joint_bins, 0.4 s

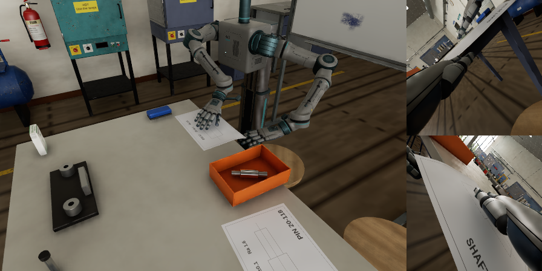R joints 96 -19 64 74 24 65 -105, 511 291 850, 31 6 -95, 84 46 30, 26, tips 56 104 74, 27 140 92, 4 149 97, -17 142 93, -40 120 81. L joints 109 119 49 99 -26 -46 -74, 394 479 793, 30 -17 -94, -81 46 -35, 25, tips 56 -104 74, 27 -140 92, 5 -149 97, -18 -142 92, -39 -120 81. Torso joints 772. Camera 1102 1032 1492, -48 -65 -59, -80 60 -2

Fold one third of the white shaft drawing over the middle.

125 126 125 126 126 127 131 71 128 128 128 128 128 128 128 129 127 128 128 128 128 128 128 128 128 128 128 128 128 128 71 128 128 128 128 128 128 128 128 128 128 128 128 128 128 128 128
